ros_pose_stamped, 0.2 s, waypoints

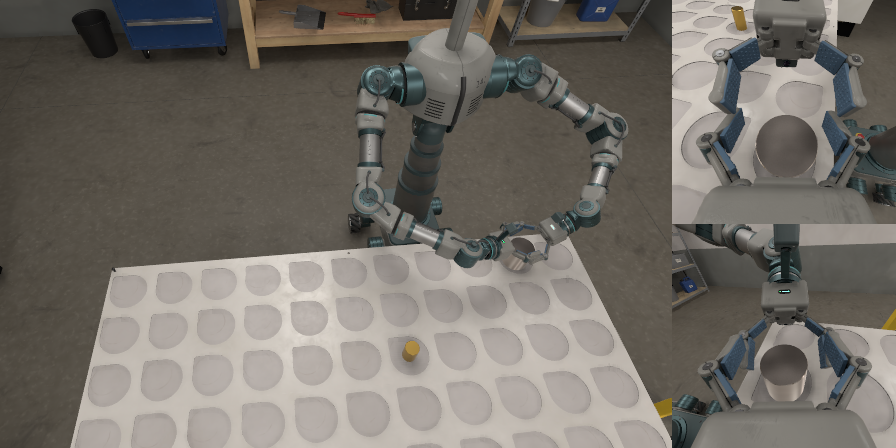R 485 161 130, -18 97 -16, 98 18 0, 96. L 490 147 91, 16 -89 -43, -98 -18 0, 96. Base. Camera 1067 -527 1167, -57 10 -82, 16 99 1
right_pose: {position: {x: 0.4851, y: 0.1614, z: 0.1298}, orientation: {x: -0.487, y: -0.584, z: -0.414, w: 0.499}}
right_gripper: {position: 0.0960}
left_pose: {position: {x: 0.4900, y: 0.1465, z: 0.0906}, orientation: {x: 0.648, y: -0.541, z: 0.411, w: 0.344}}
left_gripper: {position: 0.0960}
base: {forward: 0.0000, left: 0.0000, turn_left: 0.000}

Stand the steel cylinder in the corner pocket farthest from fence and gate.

right_pose: {position: {x: 0.4770, y: 0.1765, z: 0.0930}, orientation: {x: -0.488, y: -0.584, z: -0.415, w: 0.499}}
left_pose: {position: {x: 0.4823, y: 0.1645, z: 0.0549}, orientation: {x: 0.647, y: -0.541, z: 0.411, w: 0.345}}
base: {forward: -0.0001, left: 0.0001, turn_left: 0.000}
